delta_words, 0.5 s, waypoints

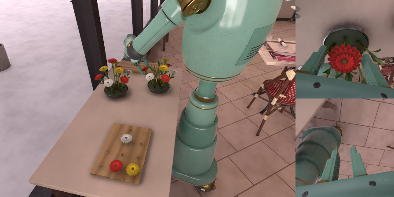R 409 547 1249, 0 100 0, 69 0 73, 22. L -18 611 1050, 42 90 -9, 49 -14 86, 69. Base. Camera 1551, 0 63 77, 100 0 0

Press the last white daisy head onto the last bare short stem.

R right 0 L left 17 up 47 near 2 tipleft 1 B500500500
